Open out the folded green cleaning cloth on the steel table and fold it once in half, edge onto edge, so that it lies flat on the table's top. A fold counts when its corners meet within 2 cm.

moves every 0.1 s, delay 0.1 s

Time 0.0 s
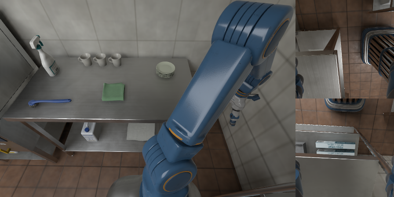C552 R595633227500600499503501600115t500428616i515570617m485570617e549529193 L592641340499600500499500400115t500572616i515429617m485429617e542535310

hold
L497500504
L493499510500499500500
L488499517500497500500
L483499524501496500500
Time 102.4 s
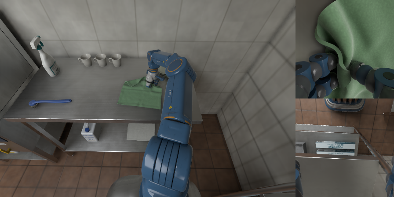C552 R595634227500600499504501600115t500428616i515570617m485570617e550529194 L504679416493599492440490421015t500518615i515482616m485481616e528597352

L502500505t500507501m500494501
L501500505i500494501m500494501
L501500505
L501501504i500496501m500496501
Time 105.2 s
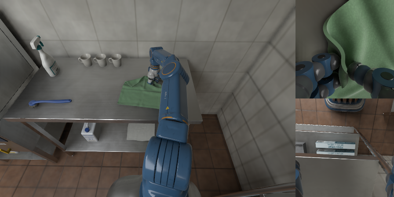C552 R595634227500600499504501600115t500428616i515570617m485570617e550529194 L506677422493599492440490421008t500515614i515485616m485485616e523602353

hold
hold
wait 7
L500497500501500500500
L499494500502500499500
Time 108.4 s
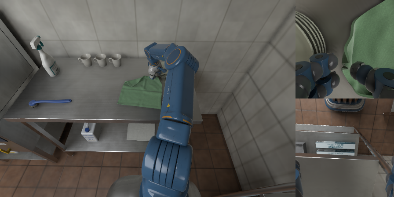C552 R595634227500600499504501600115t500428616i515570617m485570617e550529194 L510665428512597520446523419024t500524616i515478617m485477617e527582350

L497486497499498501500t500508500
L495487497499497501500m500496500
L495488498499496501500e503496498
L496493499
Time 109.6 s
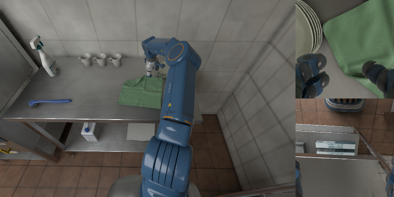C552 R595634227500600499504501600115t500428616i515570617m485570617e549529193 L502658426507598517458518411045t500534616i515467617m485467617e526579350

L472501494496486501500
L470503494497485501500
L471506494497486501500
L471509493497486501500
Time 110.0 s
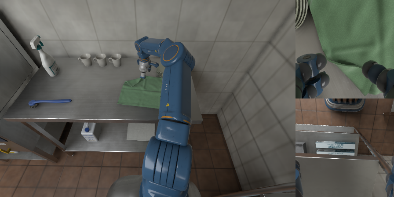C552 R595634227500600499504501600115t500428616i515570617m485570617e549529193 L489659423502599513478513403045t500534616i515467617m485467617e521582351

L471512493497485500500
L472513493497486500500e488516505
L474515493497487501500
L477515495498489500500
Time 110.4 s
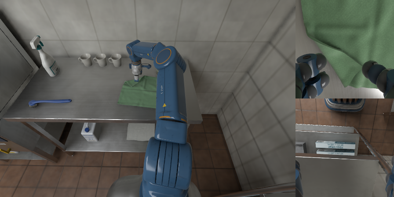C552 R595635227500600499503501600115t500428616i515570617m485570617e550529194 L476666420499600507502507400045t500534616i515467617m485467617e515589353

L481515495499492500500
L486512497499494500500
L491510498499496500500
L496505499500498500500
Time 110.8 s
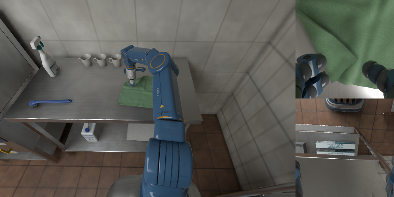C552 R595635227500600499504501600115t500428616i515570617m485570617e550529194 L469671419499600505511505401045t500534616i515467617m485467617e510594354

L499501500500499500500
hold
hold
Lt500503500i500497500m500497500
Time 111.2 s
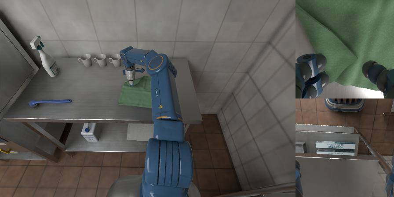C552 R595635227500600499504501600115t500428616i515570617m485570617e550529194 L469672419499600505513505401045t500534616i515467617m485467617e510594354

L500502499
L501504498
L501505498
L500505498
L500505498
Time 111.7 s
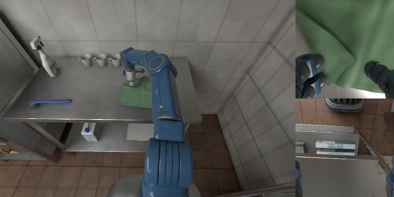C552 R595635227500600499504501600115t500428616i515570617m485570617e550529194 L469674418499600505513505401050t500537616i515465617m485465617e510595354

L500506498
L500506498
L500506499
L500505500
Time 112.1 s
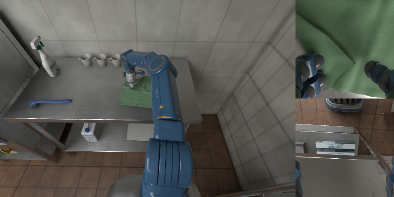C552 R595635227500600499504501600115t500428616i515570617m485570617e550529194 L469677417499600505513505401050t500537616i515465617m485464617e511596354

L499504501
L500503501
L500503500
hold
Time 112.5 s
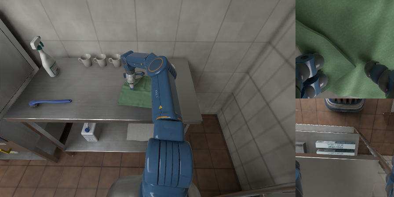C552 R595635227500600499504501600115t500428616i515570617m485570617e550529194 L469678417499600505513505401050t500537616i515465617m485464617e510597354

L500502499
hold
hold
Li500501500
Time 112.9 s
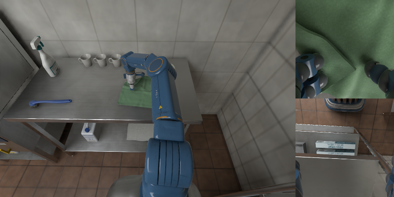C552 R595635227500600499503501600115t500428616i515570617m485570617e550529194 L469679417499600505513505401050t500537616i515464617m485464617e510597354

L499500503t500494500i500506500m500506500
L499500505t500488500i500512500m500512500
L499500507499500500500t500488500i500512500m500512500
L499499508498500500500t500488500i500512500m500512500
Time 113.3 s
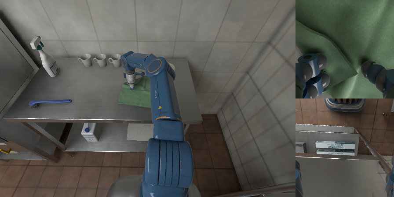C552 R595635227500600499504501600115t500428616i515570617m485570617e550529194 L469679419499600504513505401035t500529616i515472618m485472618e508599354

L498499507497500500500t500495500i500503500m500504500
L499500505496500499500t500496499i500504499m500503499
Lt500496498i500504498m500504498
Lt500496498
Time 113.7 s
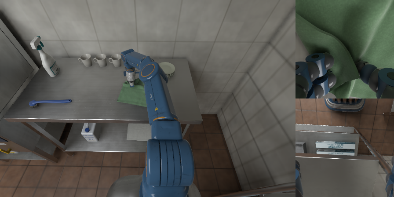C552 R595635227500600499504501600115t500428616i515570617m485570617e550529194 L469679421499600500513500401022t500523615i515478617m485478617e502604354

Lm500503499
hold
hold
hold
L499499502
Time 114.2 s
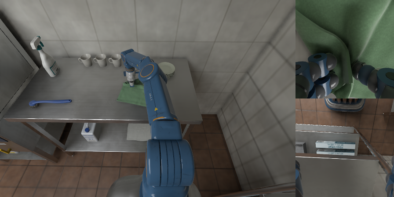C552 R595635227500600499504501600115t500428616i515570617m485570617e550529194 L469679421499600500513500401017t500520614i515481616m485481616e502604354

L499499503t500501501i500499501m500499501
L499499503t500504501i500496501m500496501
L500499504t500506501i500494501m500494501
L500499505t500506501
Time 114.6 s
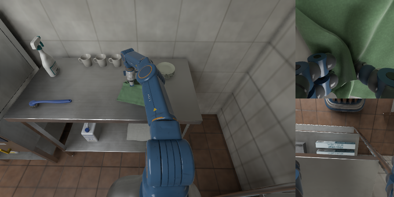C552 R595635227500600499504501600115t500428616i515570617m485570617e550529194 L468679423499600500513500401022t500523615i515478617m485478617e498606354

L499499505
L499500504
L499500503
L500500502
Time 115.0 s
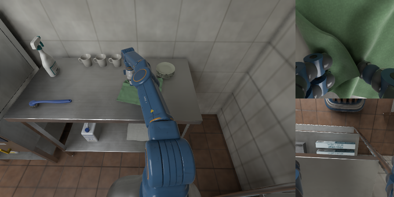C552 R595635227500600499504501600115t500428616i515570617m485570617e550529194 L468678425499600500513500401029t500527616i515475617m485475617e493610352

L500500501
hold
hold
L499498501501500500500t500498500i500502500m500502500
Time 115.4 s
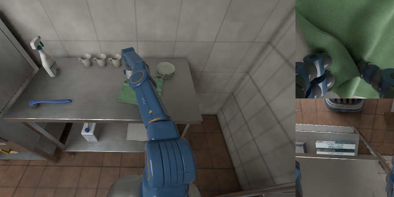C552 R595635227500600499504501600115t500428616i515570617m485570617e550529194 L468678425499600500513500401030t500527616i515475617m485475617e491611352

L499497503502500501500t500496500i500504500m500504500
L500496505503500501500t500495500
L500497504503500500500t500495500i500504500m500505500
L499497504503500500500t500495500i500505500m500505500
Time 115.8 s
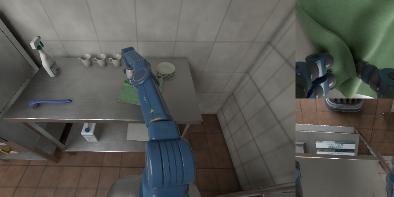C552 R595635227500600499503501600115t500428616i515570617m485570617e550529194 L468677427499600504513504401022t500523616i515478617m485478617e494608353

L499497504503500501500t500495500m500505500
L499498504503500501500t500495500i500505500m500505500
L500499502503500500500t500495500i500505500m500505500
Lt500495500i500505500m500505500
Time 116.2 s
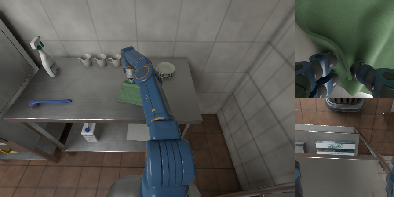C552 R595635227500600499503501600115t500428616i515570617m485570617e550529194 L468676428498600508513508401012t500518616i515483617m485483618e498605353

Lt500495500i500506501m500506502
Lt500495500i500507503m500507503
Lt500495500i500507502m500508501
Lt500495500i500507499
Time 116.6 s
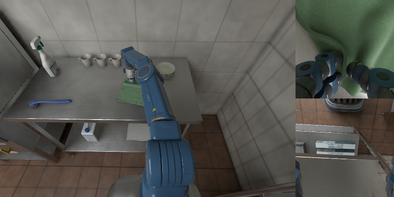C552 R595635227500600499503501600115t500428616i515570617m485570617e550529194 L468676428498600509513509401003t500512616i515487621m485488621e498605354

Lt500495500i500507497m500506498
Lt500494500i500505498m500505498
Lt500494499
Lt500499499
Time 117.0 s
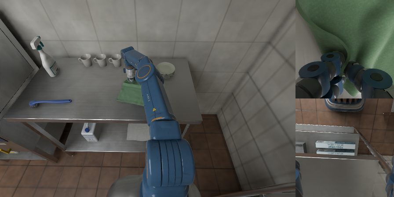C552 R595635227500600499503501600115t500428616i515570617m485570617e550529194 L468676428498600509513509401000t500509618i515490620m485490620e498605354

hold
Lm500501500
L499497501t500496498i500501500
L498494503501500500500t500493497i500502499m500502499
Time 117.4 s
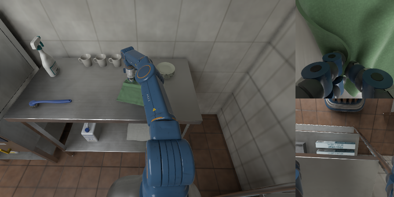C552 R595635227500600499504501600115t500428616i515570617m485570617e550529194 L468676428498600509513509401000t500510617i515492620m484491620e498605354

L498491504503500501500t500492496i500503499m500503499
L499489505504500501500
L499488508505500501500
L498488511507499501500
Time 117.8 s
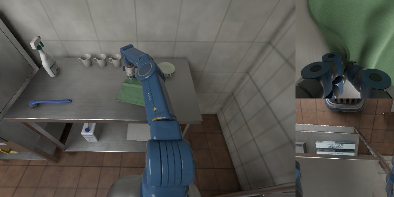C552 R595635227500600499503501600115t500428616i515570617m485570617e550529194 L467671432497599516513516402000t500509617i516491620m484491620e500601354

L497491513508499501500
L496494514508499501500
L495498515508498501500
L495502516508498501500
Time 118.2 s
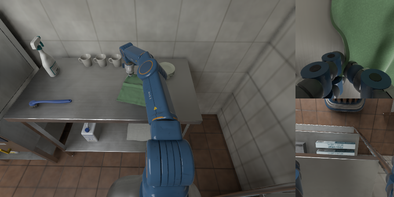C552 R595635227500600499504501600115t500428616i515570617m485570617e550529194 L465669438495596528515528405000t500508617i516491620m484490620e500600354

L495506515508499502500
L496507514508500502500
L497508511507500501500
L498509508505500500500
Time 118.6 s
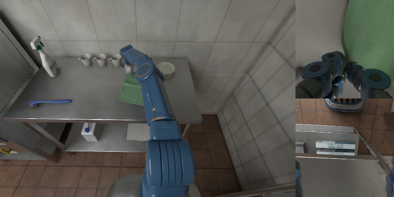C552 R595635227500600499504501600115t500428616i515570617m485570617e550529194 L464672443493593537515538409000t500508617i516491620m484490620e498604354

L499508506504500500500
L500506504503500501500
hold
L500500501501500500500
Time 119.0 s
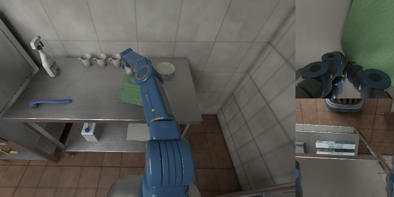C552 R595635227500600499504501600115t500428616i515570617m485570617e550529194 L464675445492591541514541410000t500508617i516491620m484490620e497606353

hold
hold
hold
L500495499
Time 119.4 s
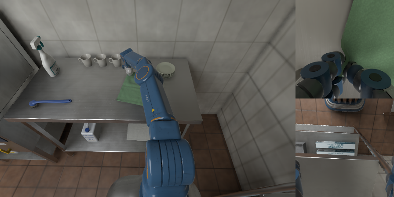C552 R595635227500600499504501600115t500428616i515570617m485570617e550529194 L464674445492591541515542410000t500508617i516491620m484490620e497606353

L500490499499500500500t500502499i499497500m501498500
L501488498t500516501i499485500m501486500
L500488498498500500500t500524500i499478498m501478498
L501488497498500499500t500522500
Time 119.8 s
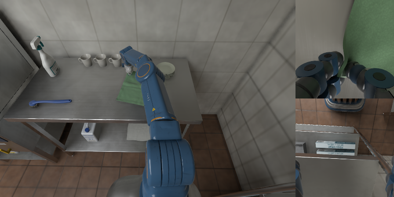C552 R595635227500600499504501600115t500428616i515570617m485570617e550529194 L464670444492591540514540410013t500518617i515483620m485484620e499602354

L500490495498499499500t500516499i500483499m500483499e507492501
L501493496i500490498m500490498
Lt500504499i500495499
hold
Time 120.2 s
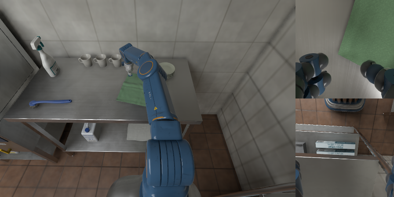C552 R595635227500600499503501600115t500428616i515570617m485570617e550530194 L464667443493592538516539409043t500533616i515468618m485469618e501600354

hold
hold
hold
Re497504497 L501496495498501500500
L502493489497503500500
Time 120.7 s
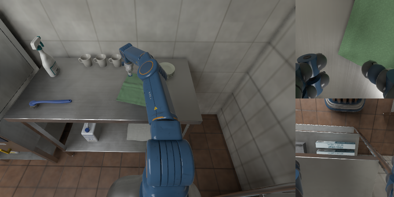C552 R595634227501600499503501600115t500428616i515570617m485570617e550529193 L464666442493593537515538409044t500534616i515468618m485467617e502598354

L504490481496504500500
L507488474494505500500
L509493467493506500500
L510498463493508500500
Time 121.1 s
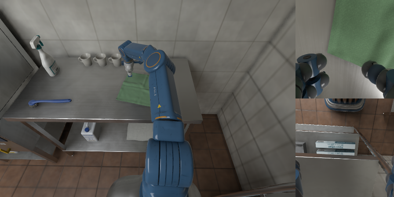C552 R595633227500600499503501600115t500428616i515570617m485570617e549529193 L467661431496595530508531405044t500534616i515468618m485467617e510586353

L511501460493508500500
L511501459493508500500e519476492
L511501459494508500500
L511503459494508500500
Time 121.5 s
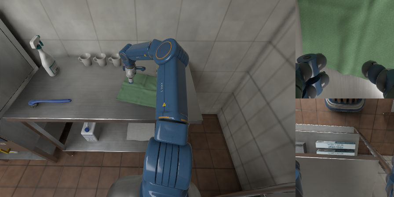C552 R595633227500600499504501600115t500428616i515570617m485570617e549529193 L472661413499598522495522403044t500534616i515468618m485467617e518574349

L511504460493508500500
L509505462493508500500
L509508463494507500500e510488494
L509512465496505501500
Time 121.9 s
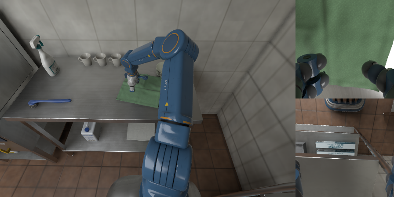C552 R595633227501600499503501600115t500428616i515570617m485570617e549529193 L477665394501599513483513402044t500534616i515468618m485467617e523567346

L508515470496505501500
L507517475496504500500
L505515481498503500500
L503511487499502500500
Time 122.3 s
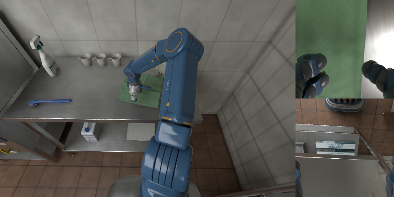C552 R595634227500600499504501600115t500428616i515570617m485570617e549529193 L479671384501600509478509403044t500534616i515468618m485467617e524565345

L501505494
L501502498499500500500
L500500500
hold
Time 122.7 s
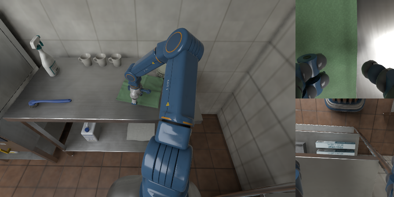C552 R595634227500600499504501600115t500428616i515570617m485570617e549529193 L480673383501600508477508403044t500534616i515468618m485467617e524566345

hold
hold
L500501500
L500503499
L499505499
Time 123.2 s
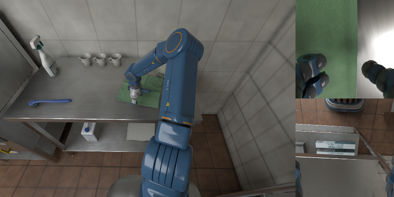C552 R595634227500600499504501600115t500428616i515570617m485570617e549529193 L480674383501600508477508403044t500534616i515468618m485467617e524566345

L499506499
L500505499
L500505499
L500505499
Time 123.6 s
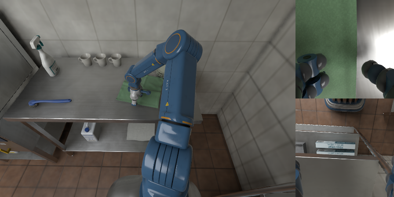C552 R595634227500600499504501600115t500428616i515570617m485570617e549529193 L479676382501600508477508403044t500534616i515468618m485467617e524568346

L500505499
L500505500
L500504500
L499504500
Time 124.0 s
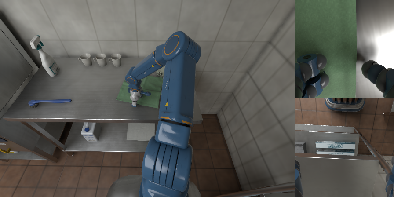C552 R595634227500600499503501600115t500428616i515570617m485570617e549529193 L480678382501600508477508403044t500534616i515468618m485467617e523569347

L499504499
L500503499
L500500500
hold
Lt500501500
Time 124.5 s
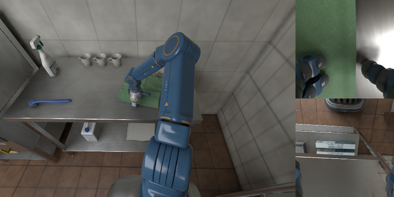C552 R595634227500600499504501600115t500428616i515570617m485570617e549529193 L479679382501600508477508403044t500534616i515468618m485467617e523570347

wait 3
Lt500500501i500502500m500501500
L500500499499500501500t500496500i500505500m500504500
L500501498497500501500i500505500
L499501497t500495500i500505500m500504500
L499501495499500500500t500495500i500506500m500505500
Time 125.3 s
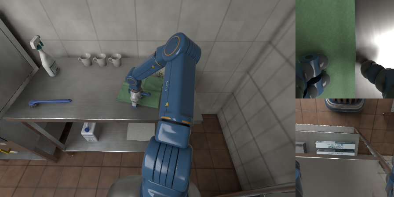C552 R595634227500600499504501600115t500428616i515570617m485570617e549529193 L479679382500600505477505403038t500531616i515471618m485470617e524570347

L498501494t500495500i500506500
L498500494t500495500i500506500m500505500
L498500494t500496500i500506499m500505500
L499501494t500495500i500506499m500505500
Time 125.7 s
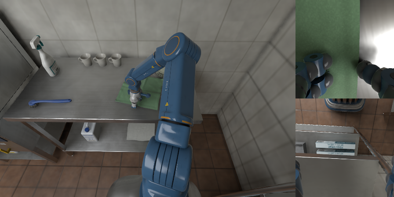C552 R595634227500600499504501600115t500428616i515570617m485570617e549529193 L479679379500600505477505403028t500526616i515476618m485474617e523569347

L499501495t500495500i500506500m500505500
L499500496t500496500i500505500m500505500
L499500498t500496500i500505500m500505500
Lt500495500i500506500m500505500
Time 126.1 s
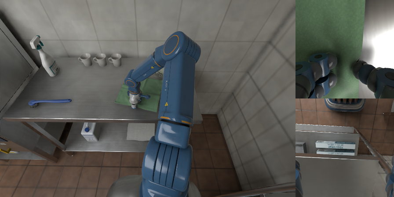C552 R595634227500600499504501600115t500428616i515570617m485570617e549529193 L478679377500600505477505403018t500521616i515482618m485479617e523569347

L500501500i500506502m500505500
Lt500495500i500507502m500505500
Lt500495500i500508501m500506500
Lt500495500m500507503
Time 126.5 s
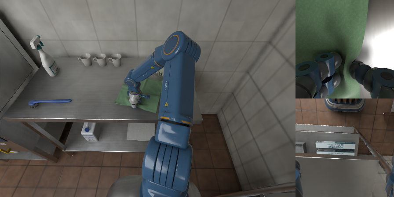C552 R595634227500600499504501600115t500428616i515570617m485570617e549529193 L478679377500600505477505403006t500515616i515489620m485485618e523568347

Lt500495500i500505499m500507502
Lt500495500m500508500
Lt500494499i500503498
Lt500493499m499505498
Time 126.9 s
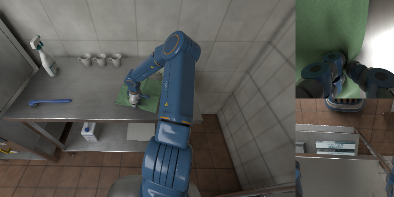C552 R595634227500600499504501600115t500428616i515570617m485570617e549529193 L478679377500600505477505403000t500512617i515492620m485491620e523568347

Lt500498499i500499500
Lt500495497i500501499m499502499
L500500500500500500500t500493495i500504498m499504498
L500499501t500498498i500499501m499499501
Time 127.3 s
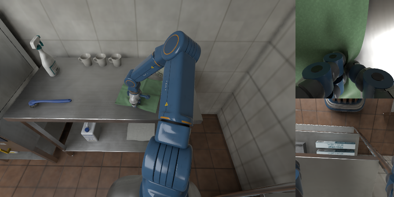C552 R595634227500600499504501600115t500428616i515570617m485570617e549529193 L478679377500600505477505403000t500512617i515492620m485492620e523568347

L500497502t500512500i500485502m499484502
L500496502t500526500i500474500m500473500
L501497503t500524499i500472498m500472498
L501499503t500519499
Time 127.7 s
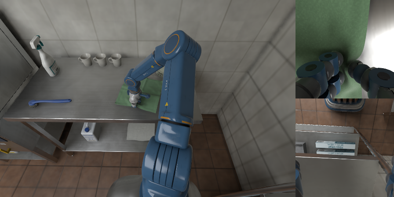C552 R595634227500600499504501600115t500428616i515570617m485570617e549529193 L478678378500600505477505403021t500525618i516481621m485481621e523568346

L500500502501500500500t500511498i500484497m500485497
L500500502
hold
hold
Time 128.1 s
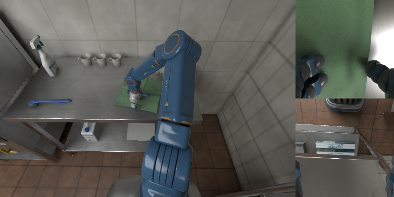C552 R595634227500600499504501600115t500428616i515570617m485570617e549529193 L479678379500600506477506403053t500539616i515463617m485463617e523568346

hold
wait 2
L500500498499501500500
L500501496
L500502496499501500500
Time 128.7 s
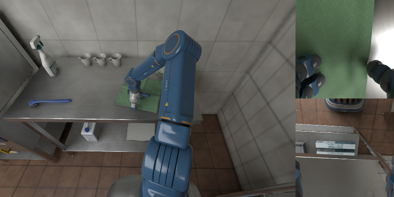C552 R595634227500600499504501600115t500428616i515570617m485570617e549529193 L479678378500600505476505403056t500540616i515461617m485462617e523568346

L500502497499501499500
L500502498499501499500
L499502500
hold
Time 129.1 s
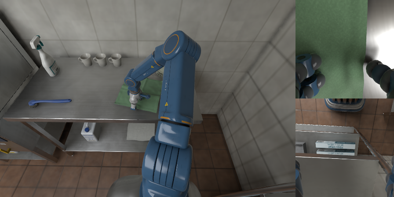C552 R595634227500600499503501600115t500428616i515570617m485570617e549529193 L479679377501600504475504403056t500540616i515461617m485462617e523569347

L500501500
L500502500
hold
L500502500
